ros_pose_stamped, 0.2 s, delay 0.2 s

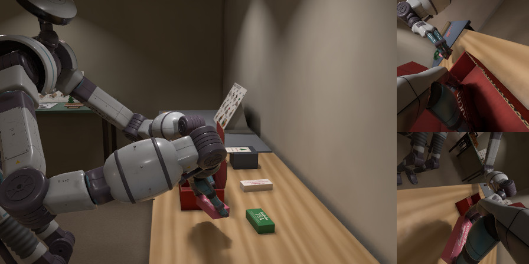R 664 -436 92, 41 14 -90, -33 94 -1, 112, tips 22 -11 153, 30 121 154, 6 121 154. L 695 -182 30, 35 -3 -94, 3 100 -2, 116, tips 20 11 152, 28 -126 155, 5 -123 155. Base. Camera 499 -1501 566, 11 97 -23, 99 -12 0
right_pose: {position: {x: 0.6641, y: -0.4356, z: 0.0919}, orientation: {x: -0.163, y: 0.962, z: 0.034, w: 0.218}}
right_gripper: {position: 0.1116}
right_thumb: {thumb_x: 0.0217, thumb_y: -0.0113, thumb_z: 0.1526}
right_index: {index_x: 0.0296, index_y: 0.1208, index_z: 0.1540}
right_middle: {middle_x: 0.0058, middle_y: 0.1206, middle_z: 0.1543}
left_pose: {position: {x: 0.6949, y: -0.1821, z: 0.0300}, orientation: {x: 0.011, y: 0.984, z: -0.012, w: 0.176}}
left_gripper: {position: 0.1157}
left_thumb: {thumb_x: 0.0205, thumb_y: 0.0113, thumb_z: 0.1524}
left_index: {index_x: 0.0283, index_y: -0.1263, index_z: 0.1546}
left_middle: {middle_x: 0.0053, middle_y: -0.1232, middle_z: 0.1552}
base: {forward: 0.0000, left: 0.0000, turn_left: 0.000}

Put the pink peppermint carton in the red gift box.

right_pose: {position: {x: 0.6503, y: -0.4261, z: 0.1166}, orientation: {x: -0.029, y: 0.974, z: 0.008, w: 0.224}}
right_gripper: {position: 0.0967}
right_thumb: {thumb_x: 0.0222, thumb_y: 0.0086, thumb_z: 0.1564}
right_index: {index_x: 0.0291, index_y: 0.1088, index_z: 0.1554}
right_middle: {middle_x: 0.0058, middle_y: 0.1119, middle_z: 0.1545}
left_pose: {position: {x: 0.6947, y: -0.1821, z: 0.0268}, orientation: {x: 0.013, y: 0.984, z: -0.005, w: 0.177}}
left_gripper: {position: 0.1007}
left_thumb: {thumb_x: 0.0204, thumb_y: -0.0074, thumb_z: 0.1568}
left_index: {index_x: 0.0293, index_y: -0.1163, index_z: 0.1566}
left_middle: {middle_x: 0.0057, middle_y: -0.1164, middle_z: 0.1555}
